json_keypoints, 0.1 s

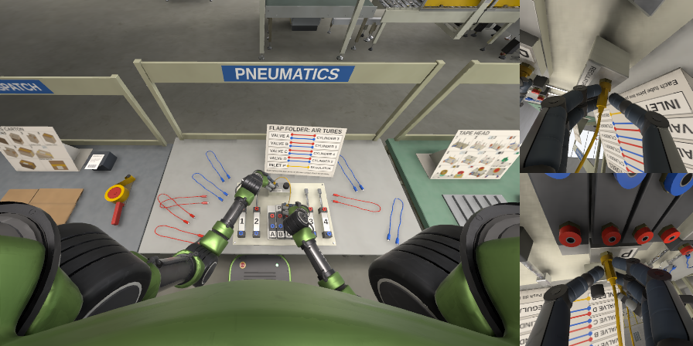R 398 -145 77, 52 27 -81, -24 96 16, 9, tips 0 -12 143, 12 16 146, -12 12 146. L 525 -73 87, 17 -61 -78, 92 38 -9, 10, tips 0 12 144, 12 -15 145, -12 -15 146. Base. Head 0 60. Camera 100 -1 936, 50 0 -87, 0 -100 0
{"right": {"points": [335.7, -176.8, 173.9, 401.9, -158.9, 74.4, 394.9, -131.1, 79.0], "thumb": [0.0, -11.7, 143.5], "index": [11.5, 16.5, 146.0], "middle": [-11.5, 12.3, 145.6]}, "left": {"points": [505.0, -0.3, 180.3, 539.2, -67.5, 85.8, 511.6, -78.8, 88.6], "thumb": [0.0, 11.8, 143.6], "index": [11.5, -15.2, 145.0], "middle": [-11.5, -15.2, 145.9]}, "base": [0.0, 0.0, 0.000], "head": [0.002, 1.046]}

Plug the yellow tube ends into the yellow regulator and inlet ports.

{"right": {"points": [315.0, -189.5, 203.0, 383.3, -179.3, 102.3, 372.4, -135.9, 109.5], "thumb": [0.0, -19.9, 144.6], "index": [11.5, 24.5, 146.0], "middle": [-11.5, 22.3, 145.6]}, "left": {"points": [497.2, 21.9, 204.3, 539.5, -42.1, 109.3, 498.3, -59.4, 113.2], "thumb": [0.0, 20.8, 144.6], "index": [11.5, -23.3, 146.0], "middle": [-11.5, -22.2, 145.9]}, "base": [-0.1, -0.1, 0.000]}
